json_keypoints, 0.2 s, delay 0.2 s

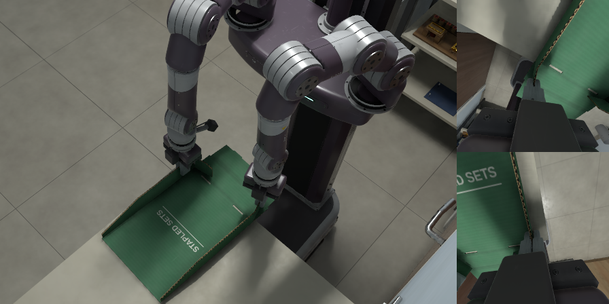R 399 -111 898, 0 0 -100, -9 -100 0, 7. L 339 108 907, -1 0 -100, 26 -97 -1, 2. Base. Camera 964 441 2192, -44 -32 -84, -65 76 5
{"right": {"points": [399.0, -111.8, 1017.7, 400.2, -98.1, 897.8, 397.7, -124.6, 897.7]}, "left": {"points": [339.8, 107.4, 1026.8, 341.9, 97.2, 906.7, 336.3, 118.7, 906.8]}, "base": [0.0, 0.0, 0.000]}

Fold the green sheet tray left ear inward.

{"right": {"points": [398.7, -111.6, 1017.9, 399.9, -98.8, 897.9, 397.6, -123.4, 897.8]}, "left": {"points": [344.2, 95.1, 1027.0, 349.9, 85.5, 906.9, 337.2, 105.8, 907.1]}, "base": [0.1, 0.0, 0.000]}
